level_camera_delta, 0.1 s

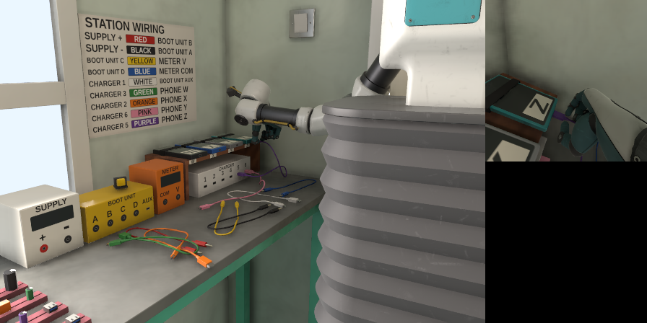R 57 250 1321, -17 95 25, 61 -10 79, 4, tips 18 33 106, 18 61 107, 6 44 72, -10 40 64, -22 40 57. Base. Camera 361, 0 23 97, 100 0 0

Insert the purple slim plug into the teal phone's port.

R504488495500500500508t500494500i499506500m500500501r500500502l500500502
